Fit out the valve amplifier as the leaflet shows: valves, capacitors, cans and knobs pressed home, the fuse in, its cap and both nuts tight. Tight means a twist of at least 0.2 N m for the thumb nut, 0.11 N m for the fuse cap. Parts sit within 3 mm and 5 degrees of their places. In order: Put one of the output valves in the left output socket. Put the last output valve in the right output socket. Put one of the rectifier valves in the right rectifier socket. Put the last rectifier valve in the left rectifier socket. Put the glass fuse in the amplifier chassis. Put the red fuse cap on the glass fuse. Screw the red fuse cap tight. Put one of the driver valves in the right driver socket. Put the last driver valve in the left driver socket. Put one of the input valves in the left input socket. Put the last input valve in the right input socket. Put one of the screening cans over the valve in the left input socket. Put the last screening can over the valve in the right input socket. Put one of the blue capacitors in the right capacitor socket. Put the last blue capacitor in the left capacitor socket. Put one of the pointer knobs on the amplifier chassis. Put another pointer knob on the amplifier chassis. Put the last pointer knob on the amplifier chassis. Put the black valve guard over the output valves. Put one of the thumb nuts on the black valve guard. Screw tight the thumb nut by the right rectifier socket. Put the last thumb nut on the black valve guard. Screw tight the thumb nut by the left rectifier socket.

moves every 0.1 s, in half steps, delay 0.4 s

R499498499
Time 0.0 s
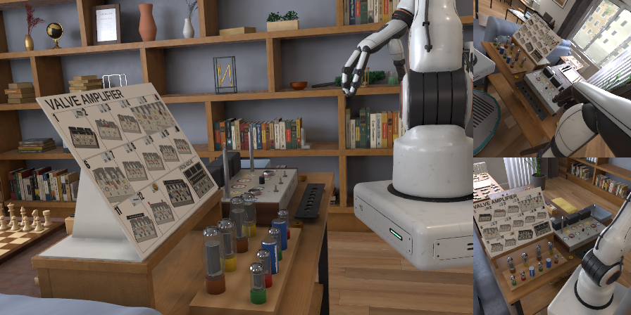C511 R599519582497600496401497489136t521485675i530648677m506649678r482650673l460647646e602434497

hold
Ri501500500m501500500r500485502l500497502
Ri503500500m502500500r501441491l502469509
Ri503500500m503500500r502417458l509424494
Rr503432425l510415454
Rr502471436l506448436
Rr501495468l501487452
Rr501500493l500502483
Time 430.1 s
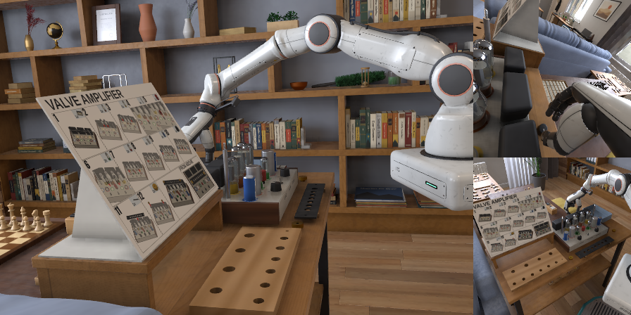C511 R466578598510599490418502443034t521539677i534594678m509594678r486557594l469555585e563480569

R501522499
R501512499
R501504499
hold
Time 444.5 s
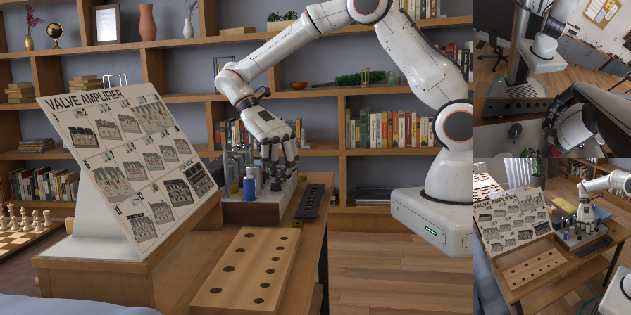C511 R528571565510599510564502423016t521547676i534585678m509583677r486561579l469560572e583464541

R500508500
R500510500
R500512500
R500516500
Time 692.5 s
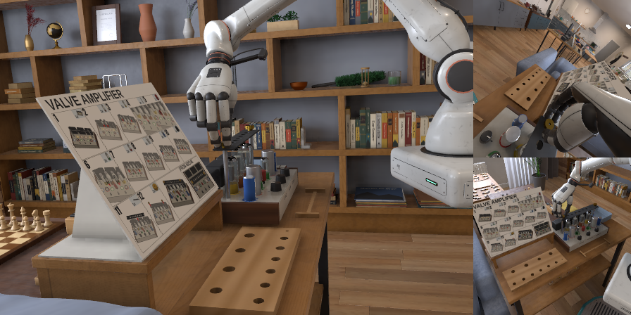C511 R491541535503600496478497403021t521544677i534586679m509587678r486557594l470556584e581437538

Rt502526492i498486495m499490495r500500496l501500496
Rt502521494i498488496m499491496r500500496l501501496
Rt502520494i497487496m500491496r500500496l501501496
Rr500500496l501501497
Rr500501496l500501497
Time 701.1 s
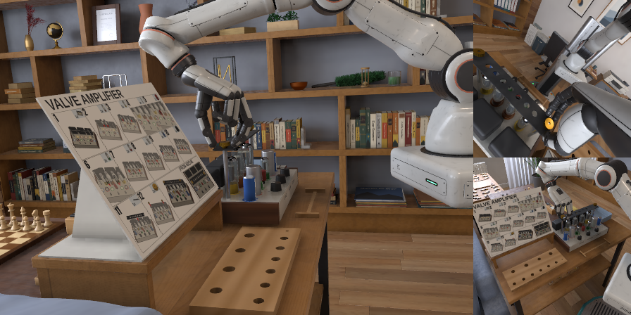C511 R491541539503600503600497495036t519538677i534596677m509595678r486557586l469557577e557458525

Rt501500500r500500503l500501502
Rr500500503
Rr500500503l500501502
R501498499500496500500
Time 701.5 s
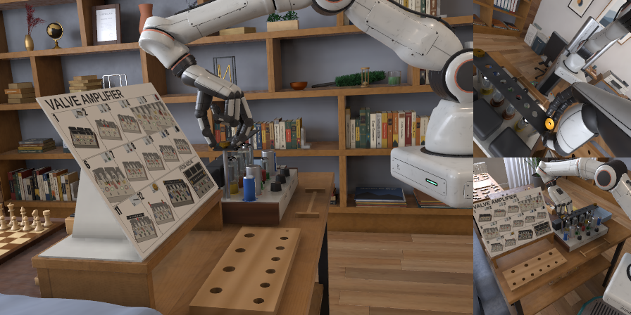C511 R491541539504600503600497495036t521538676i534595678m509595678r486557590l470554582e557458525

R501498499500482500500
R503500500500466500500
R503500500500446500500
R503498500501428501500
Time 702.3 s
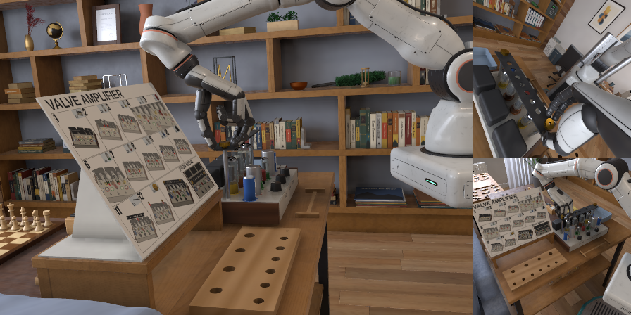C511 R491542540502600504596497528036t521538676i534595678m509595678r486557594l470556585e559455522

R503498500501422501500i500500501
R503498500500420503500
R503500500500420503500
R503500500501420501500
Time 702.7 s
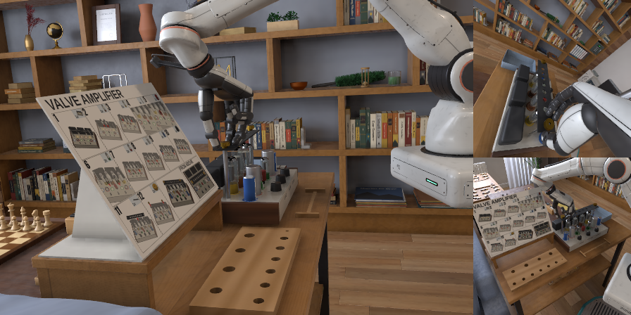C511 R489542540500600504562497578036t521538676i534595678m509595678r486557594l470556585e568445516

R504500498501420501500
R504500498499424501500
R503502500499438501500
R503502500500456503500
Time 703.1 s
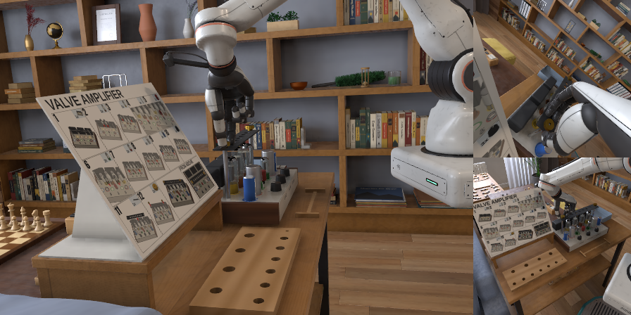C511 R488541539497600503506497600036t521538676i533595678m509595678r486557594l470556585e583434514

R503502500499478501500i501500499
hold
R501500501499500501500
hold
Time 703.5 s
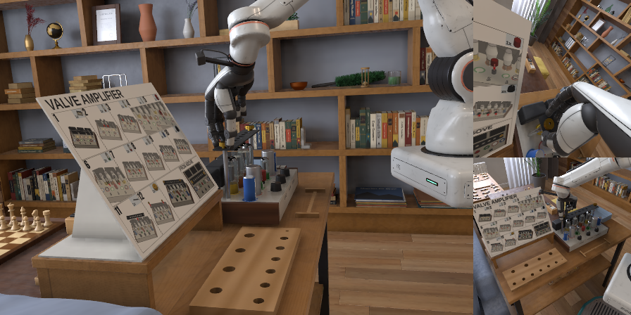C511 R487542538496600502455497589036t521538676i533595678m509595678r486557594l470556585e597427517

hold
hold
Rm501501500
hold
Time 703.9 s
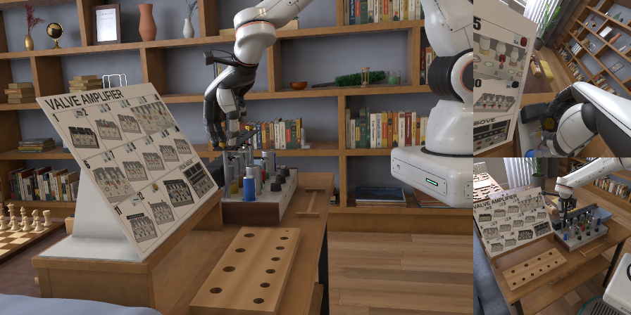C511 R487542538496600501449497586036t521538676i534595677m509595678r486557594l470556585e600426517

R500500500
hold
Ri499500500
R501500501i499500501
hold
Rt500504500i500497500m500496500
Ri500495500
Rt500504500m499495500
Rt500504500i500495500m500495500
Ri500495500m500495500
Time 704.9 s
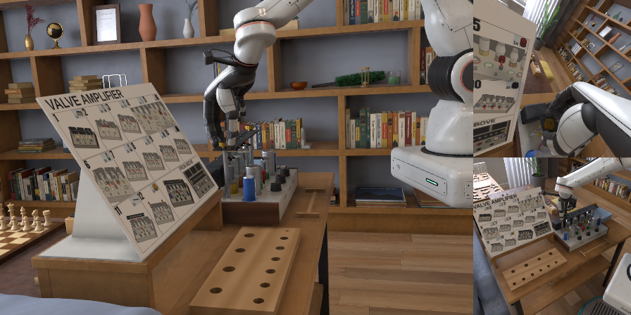C511 R487542538495600501450497586036t521538676i533594678m509596678r486557594l470556585e600426517

Rt500503500i500495500m500495500
Rt500498500i500499500m500495500
Rt500504499i500497499m500498499r500500499
Rt501516496i499493498m499494497r500500496l500500497
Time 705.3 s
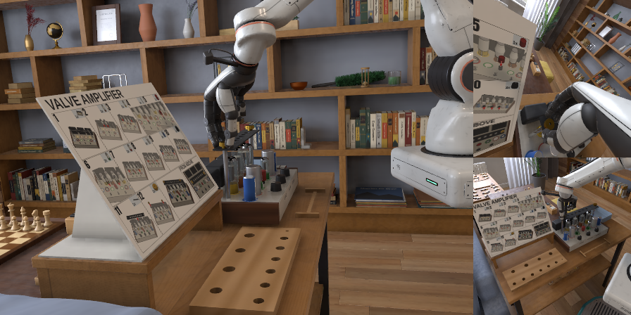C511 R487542538495600501450496586024t522543676i534589678m509589678r486557594l470556585e600426517

Rt502526492i498487496m499489495l501500496
Rt502528490i498486495m499487494r500500496
Rt503528490i498486495m499486494r500500496l501501496
Rr500500496
Rr500501496l500501497
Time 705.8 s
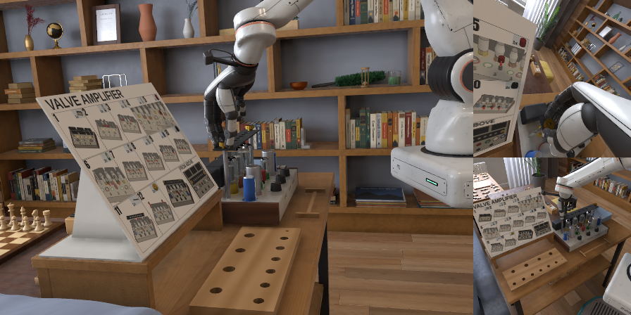C511 R487542538495600501450496586021t522544676i534586678m509586678r486557594l470556585e600426517

Rr500501496l500501497
R501500501500504500500
R501500501500510500500i497486495m500488495r499501496l500501497
R501500501500516500500
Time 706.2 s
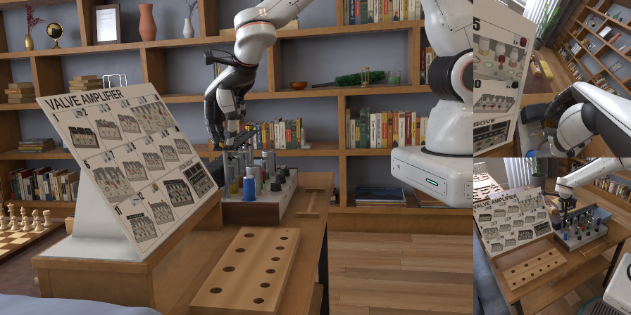C511 R487542538495600501450496586016t522547676i534584677m508584677r486557588l471556579e600426517

R501500501499522499500t502527490r499501497l500501497
R501500501499526499500
R501500501500530500500r500502498l500501499
R503500503500530500500
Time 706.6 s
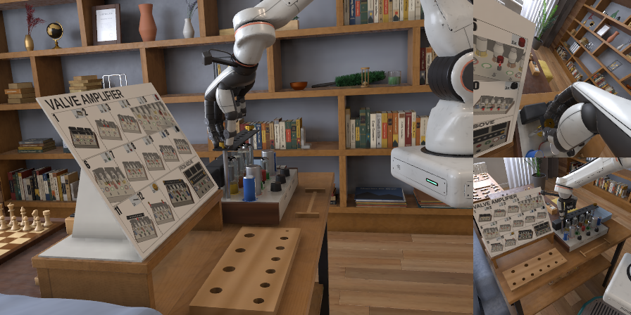C511 R487542538495600501452496587016t522547676i534584677m508584677r486558584l470558576e599426517

R503500503500528500500t506527491r500502499
R503498503500528497500
R504498501500528497500t509528491i497488496
R504498501500528500500
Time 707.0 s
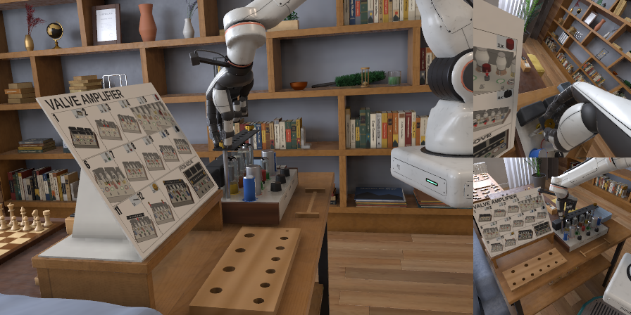C511 R487542538495600502468497595016t519547676i534583677m508585677r486559580l469559572e595428516

R504498501500530500500
R503498503499530499500t511527490m500486493
R500500503499528499500i496486495m500487494
R501498501500528500500t513527491
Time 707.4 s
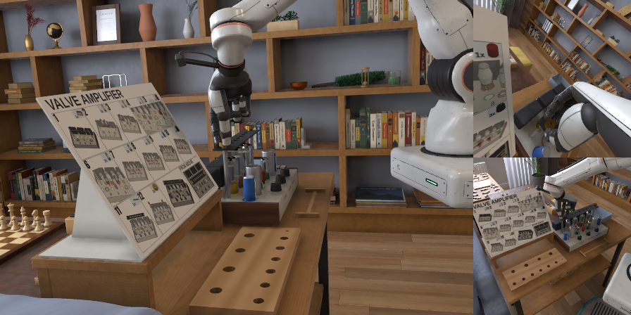C511 R487542539496600503489497599015t516547676i534582677m508585678r486561579l469559572e589430515

R501498501500530500500
R501498501499528499500t516527490
R501498501499520499500
R503498500500512500500t517528490
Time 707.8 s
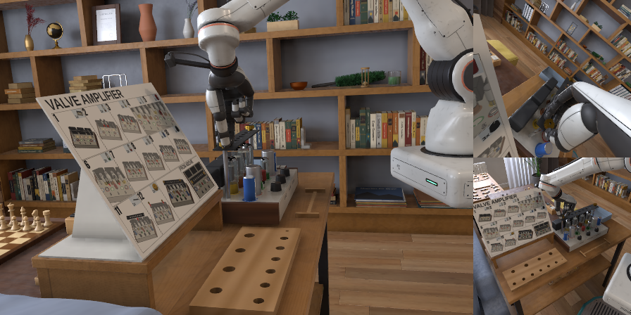C511 R488542539497600504513497599014t515548675i534583678m509584677r486561579l469559572e584433514

hold
Rt518528490
hold
Rt520528490i496485494
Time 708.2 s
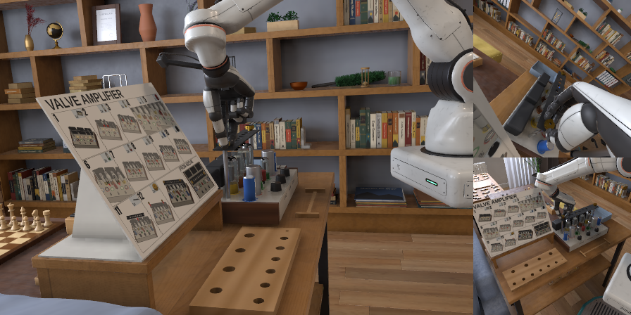C511 R488542540498600504530497595014t514548675i534583677m509584677r486561579l469559572e579437514

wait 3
Rt520529489
hold
hold
Rt511515496i498491497m500493497
R501498501t499500500i500499500m500500501
Rt500499500i500501500m500501500
Rt500499500i500501500m500502500
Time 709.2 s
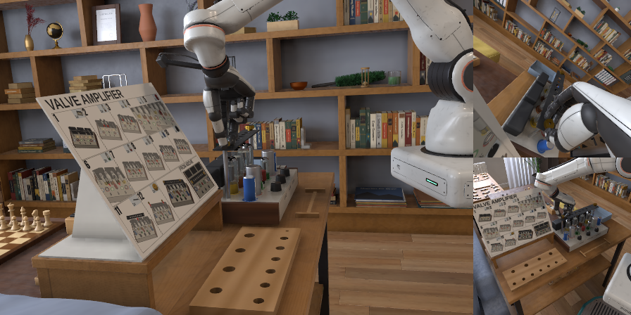C511 R488542540498600505532496595015t517548675i534584678m509584677r486561579l469559572e578437514

Rt501498500i500502500m500502499
Rt501498500i500502500m500502500
Rt504492500i500509500m500509500r500500504l501498504
Rt504493500i499510499r500498505l500498504
Rt504495501i499509500r500497510l501497508
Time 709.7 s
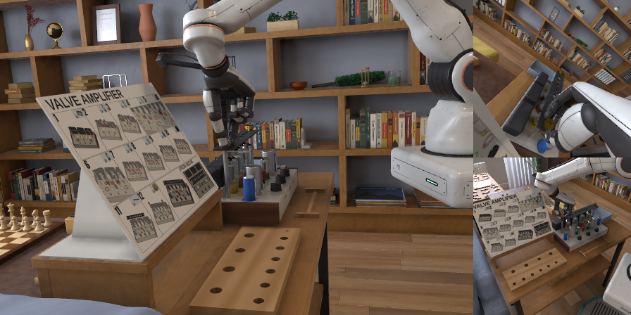C511 R488542540498600505533496594020t515545676i534586678m509586678r486561579l469559572e578437514

Ri499502500m500501500l500499505
Rr500500505l500500504
Rt501501500i500498500r500500503l501500502
Rr500500503l501500502
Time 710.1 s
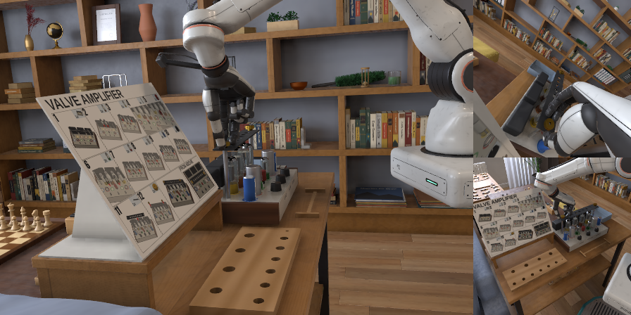C511 R488542540498600505533496594036t519538676i534595677m509595678r486559584l469557576e578437514

Rl501500502
Rt501500500r500499502l500500502
Rl500499502
hold
R503490500m500501500
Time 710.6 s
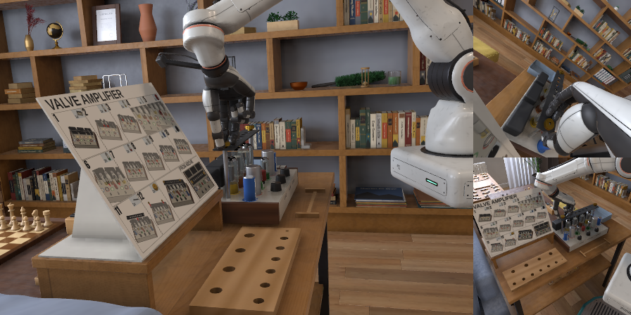C511 R488542540498600504533497594036t521538677i533596678m509595678r486558592l470556582e578437514

R501478501
R504460501t500497500i500503500m500503500
R509446502
R521444500t500494500i500505500m500505500
R538456500t500492500i500508500m500508500
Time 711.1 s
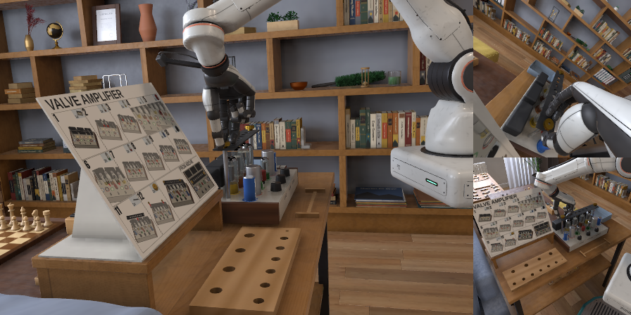C511 R488540540498600504533497594036t521538677i533595678m509595678r486557594l470555585e578437514

R551470498t500496500i500504500m500504500
R557478497t500493500i500507500m500507500
R557480497t500496500i500503500m500503500
R555480499t500492500i500508500m500508500
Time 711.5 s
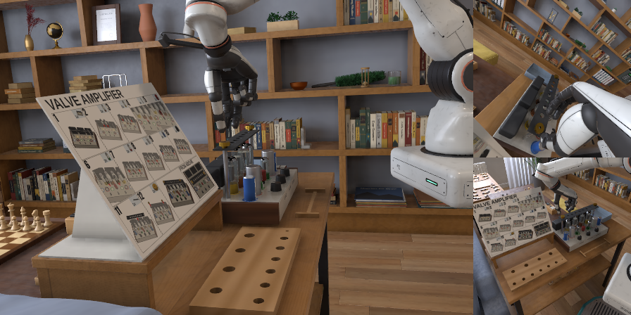C511 R491530540497600504533497594046t521533677i533600678m509600678r486557594l470555585e583434514

R555482499t500497500i500503500m500503500
R557484497t500493500i500507500m500507500
R557482497500502497500t500497500i500503500m500503500
R554482497t500492500i500507500m500507500
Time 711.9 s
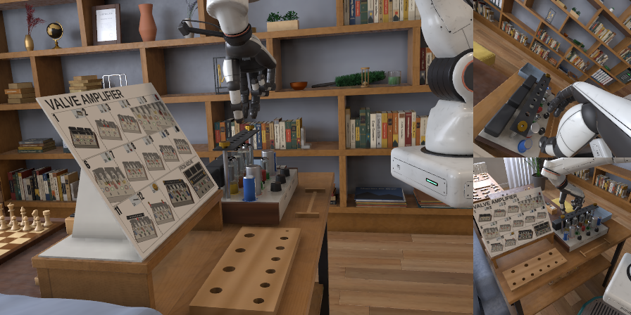C511 R502525539497600504533497594060t521526677i533607678m509607678r486557594l470555585e595428515

R552484499t500497500i500503500m500503500
R555484499t500492500i500507500m500507500
R552484499t501497500i500503500m500503500
R547484499t501492500i500507500m500507500
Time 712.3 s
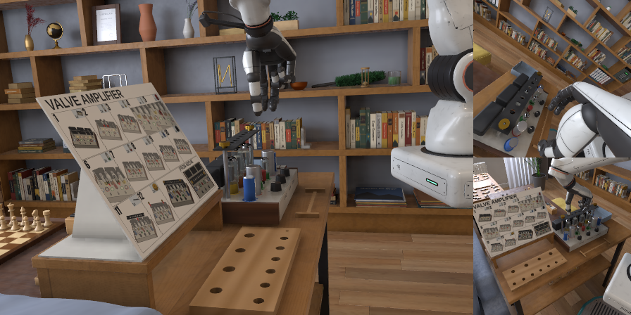C511 R515521538497600504534497594073t521519677i533614678m509614678r486557594l470555585e606424516

R538486500t500497500i500503500m500503500
R527490500t500492500i500508500m500508500
R516496501t500489500i500511500m500511500
R506498500t500485500i500515500m500515500
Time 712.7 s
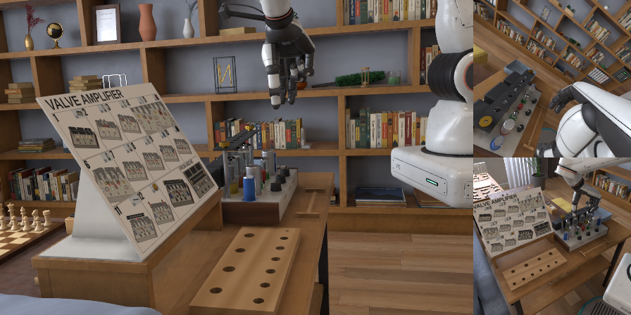C511 R525518538497600504534497594086t521513677i533620678m509620678r486557594l470555585e617421517

Rt500487500i500515500m500516500
Rt500486498i500513499m500514500
hold
Ri500503499
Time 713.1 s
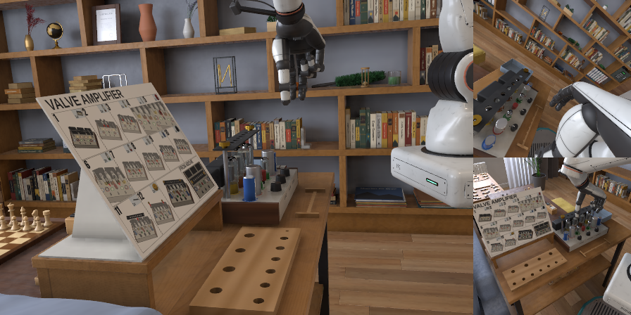C511 R532516538498600504534497594110t521501677i534632678m509632678r486557594l470555585e624421518

hold
hold
R500500503
hold
